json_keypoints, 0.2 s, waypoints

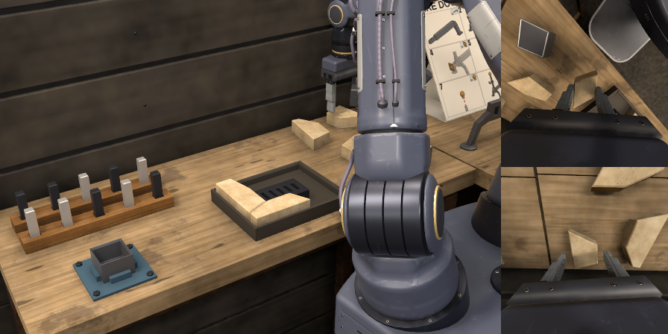R 625 -271 58, 0 0 -100, -1 100 0, 72. L 373 -99 98, 0 0 -100, -57 82 0, 40. Base. Camera -380 748 644, 71 -52 -47, -60 -80 -3
{"right": {"points": [625.5, -270.9, 178.2, 625.4, -316.7, 58.1, 624.4, -224.7, 58.3]}, "left": {"points": [372.2, -98.5, 218.5, 355.5, -74.0, 98.4, 389.6, -123.1, 98.6]}, "base": [0.0, 0.0, 0.000]}

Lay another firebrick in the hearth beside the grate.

{"right": {"points": [624.5, -270.5, 177.3, 624.4, -316.5, 57.3, 624.4, -224.5, 57.4]}, "left": {"points": [372.4, -91.1, 218.3, 362.4, -69.4, 98.3, 382.9, -112.8, 98.3]}, "base": [0.4, 0.3, 0.000]}
